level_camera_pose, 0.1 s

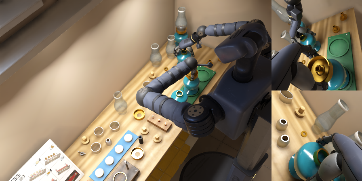R 172 1382 1316, 0 100 0, -99 0 15, 96, tips 15 -12 123, 24 106 124, 6 106 125, -10 40 66, -21 39 59. L 193 1294 1080, 1 100 -1, -15 -1 -99, 66, tips 16 -7 124, 23 -88 125, 6 -88 125, -10 -43 56, -22 -41 51. Base. Camera 1479, -9 79 60, 99 11 0
R543845579500600500401500515096t500500500i500500500m500500500r500500500l500500500 L548823520501600499485499401066t500500500i500500500m500500500r500500500l500500500 B500500500

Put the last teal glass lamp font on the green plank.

R543846579500600500401500515096l500501499 L548825520501600499486499401051t500488500i500506500m500507499
